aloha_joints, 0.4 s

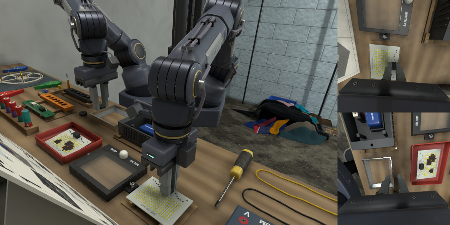R joints 12 38 46 96 -43 75 -21, 449 -100 881, -4 1 -100, 94 -33 -4, 22. L joints -10 58 -14 49 -8 74 -104, 645 188 831, 0 0 -100, -94 33 0, 11. Torso joints 404. Base. Camera 978 285 1163, -86 -27 -43, -32 94 5
[-0.183, 1.017, -0.249, 0.859, -0.148, 1.299, -1.815, 0.10, 0.204, 0.660, 0.798, 1.681, -0.757, 1.309, -0.369, 0.20, 0.404, 0.000, 0.000, 0.000]

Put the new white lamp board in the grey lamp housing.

[-0.191, 1.000, -0.247, 0.831, -0.151, 1.345, -1.815, 0.00, 0.168, 0.489, 0.852, 1.990, -0.693, 1.168, -0.185, 0.20, 0.404, 0.000, 0.000, 0.000]
